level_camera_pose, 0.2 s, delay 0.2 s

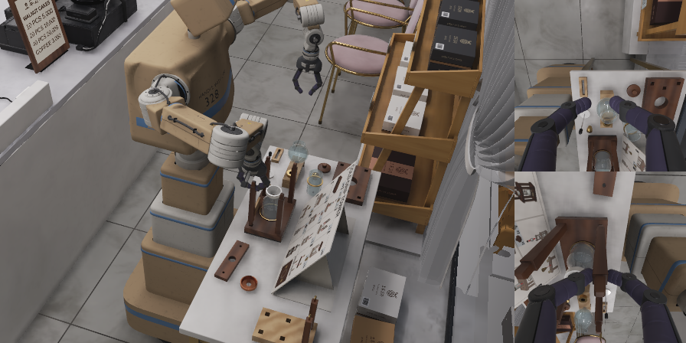R 55 1274 1372, 8 97 24, -95 -1 33, 11, tips 0 -14 144, 0 13 144. L 246 1203 1836, 0 100 0, 96 0 -27, 21, tips 0 19 146, 0 -19 147. Base. Camera 1483, 3 66 75, 100 -5 0
R514818593508597524405499533011t500500500i500500500 L561801709500600500596500473021t500500500i500500500 B500500500

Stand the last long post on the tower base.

R514820593508597524406500534000t500527484i500460474 Li500501500
